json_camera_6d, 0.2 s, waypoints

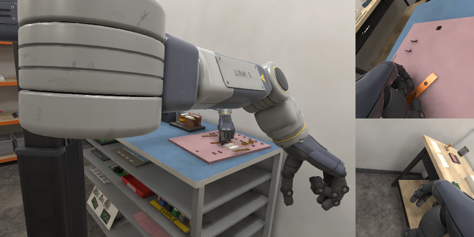R 243 152 464, -3 97 25, 100 4 -2, 49, tips 15 14 125, 24 79 126, 6 78 125, -10 40 66, -21 40 60. L 217 127 1223, -5 97 25, 3 -25 97, 11, tips 17 -29 106, 18 -65 107, 6 -43 74, -10 -40 66, -22 -39 59. Base. Camera 428, 4 -97 -25
{"right": {"position": [0.243, 0.152, 0.464], "rotation": [0.027, -0.245, 0.969, 0.999, 0.038, -0.018], "gripper": 0.049, "thumb": [0.015, 0.014, 0.125], "index": [0.024, 0.079, 0.126], "middle": [0.006, 0.078, 0.125], "ring": [-0.010, 0.040, 0.066], "little": [-0.021, 0.040, 0.060]}, "left": {"position": [0.217, 0.127, 1.223], "rotation": [-0.999, -0.052, 0.014, 0.026, -0.247, 0.969], "gripper": 0.011, "thumb": [0.017, -0.029, 0.106], "index": [0.018, -0.065, 0.107], "middle": [0.006, -0.043, 0.074], "ring": [-0.010, -0.040, 0.066], "little": [-0.022, -0.039, 0.059]}, "base": [0.000, 0.000, 0.000]}

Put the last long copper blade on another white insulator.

{"right": {"position": [0.243, 0.152, 0.464], "rotation": [0.027, -0.244, 0.969, 0.999, 0.039, -0.018], "gripper": 0.049, "thumb": [0.015, 0.014, 0.124], "index": [0.024, 0.079, 0.126], "middle": [0.006, 0.078, 0.125], "ring": [-0.010, 0.040, 0.066], "little": [-0.022, 0.040, 0.059]}, "left": {"position": [0.216, 0.129, 1.223], "rotation": [-0.999, -0.052, 0.014, 0.026, -0.247, 0.969], "gripper": 0.004, "thumb": [0.017, -0.033, 0.106], "index": [0.018, -0.060, 0.107], "middle": [0.006, -0.044, 0.074], "ring": [-0.010, -0.040, 0.066], "little": [-0.022, -0.039, 0.059]}, "base": [0.000, 0.000, 0.000]}
